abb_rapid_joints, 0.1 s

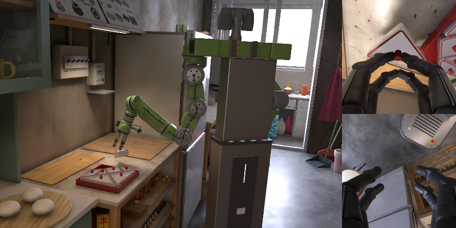R joints -12 -48 67 99 71 -160 -35, 326 -146 110, 0 0 -100, -46 89 0, 60, tips 18 -38 147, 18 37 147, -18 37 147, -18 -38 147. L joints 72 -9 18 119 125 139 42, 190 564 112, 7 33 -94, -98 20 0, 6, tips 18 9 145, 18 -13 145, -18 -6 145, -18 3 146. Torso joints 708. Base. Camera -1365 758 616, 94 -29 -20, -29 -96 5
T_ROB_R: MoveAbsJ [-11.7,-48.2,66.6,98.7,70.8,-160.1,-34.7], vmax, fine, tool0;
T_ROB_R: g_MoveTo 59.7;
T_ROB_R: Set_thumb [18.4,-38.3,146.7];
T_ROB_R: Set_index [18.4,37.4,146.8];
T_ROB_R: Set_middle [-18.4,37.4,146.8];
T_ROB_R: Set_ring [-18.4,-37.7,146.8];
T_ROB_L: MoveAbsJ [72.2,-9.3,18.4,119.2,124.7,139.1,41.9], vmax, fine, tool0;
T_ROB_L: g_MoveTo 5.8;
T_ROB_L: Set_thumb [17.8,8.6,145.1];
T_ROB_L: Set_index [18.4,-13.2,145.3];
T_ROB_L: Set_middle [-18.4,-6.1,145.4];
T_ROB_L: Set_ring [-18.4,2.9,145.9];
Set_torso [707.9];
Set_base [0.0,0.0,0.0];

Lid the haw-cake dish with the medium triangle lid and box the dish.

T_ROB_R: MoveAbsJ [-11.6,-48.1,66.5,98.8,70.7,-160.0,-34.8], vmax, fine, tool0;
T_ROB_R: g_MoveTo 60.1;
T_ROB_R: Set_thumb [18.4,-38.1,146.7];
T_ROB_R: Set_index [18.4,37.8,146.8];
T_ROB_R: Set_middle [-18.4,37.8,146.8];
T_ROB_R: Set_ring [-18.4,-38.0,146.8];
T_ROB_L: MoveAbsJ [70.9,-6.8,18.1,116.7,115.1,142.1,57.4], vmax, fine, tool0;
T_ROB_L: g_MoveTo 0.0;
T_ROB_L: Set_thumb [18.0,-20.3,127.2];
T_ROB_L: Set_index [17.4,27.8,117.3];
T_ROB_L: Set_middle [-18.4,33.8,113.6];
T_ROB_L: Set_ring [-18.4,-38.1,111.9];
Set_base [0.1,0.1,0.0];
